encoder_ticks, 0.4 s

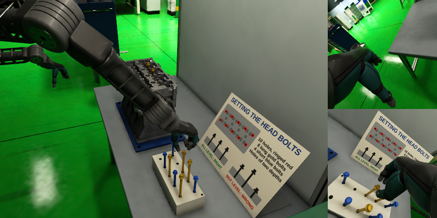R joints 41 104 -103 77 40 -1 89, 214 -826 193, 1 0 -100, 64 -77 0, 23, tips 15 28 124, 24 66 125, 6 66 125, -10 41 66. L joints 40 12 -64 80 9 -70 62, 576 -4 163, 0 0 -100, -100 0 0, 96, tips 15 12 123, 21 -106 124, 4 -106 125, -13 -107 122. Torso joints 449. Camera -445 -968 782, 80 26 -54, 31 -95 0
2520,3234,871,2924,2508,2039,3062,23,15,28,124,24,66,125,6,66,125,-10,41,66,2502,2188,1318,2954,2145,1252,2749,96,15,12,123,21,-106,124,4,-106,125,-13,-107,122,449

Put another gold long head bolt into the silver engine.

2627,3205,770,2892,2488,2032,3066,23,15,27,124,23,66,125,6,67,125,-10,41,66,2502,2187,1318,2953,2144,1252,2750,96,15,12,123,21,-106,124,4,-106,125,-13,-107,122,449
